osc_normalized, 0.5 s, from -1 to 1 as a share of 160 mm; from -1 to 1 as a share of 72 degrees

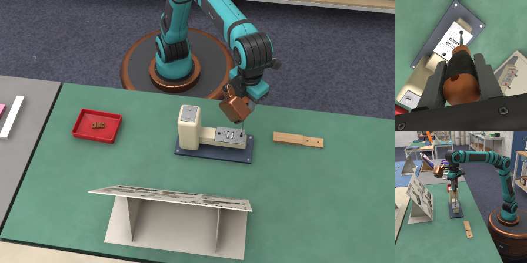R 723 364 250, 0 -1 -100, 64 77 -1, 33. Camera 1518 351 1295, -54 -9 -83, -14 99 -2

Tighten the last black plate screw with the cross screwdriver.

[-0.004, -0.009, 0.000, -0.001, 0.002, 0.782, 0.97]
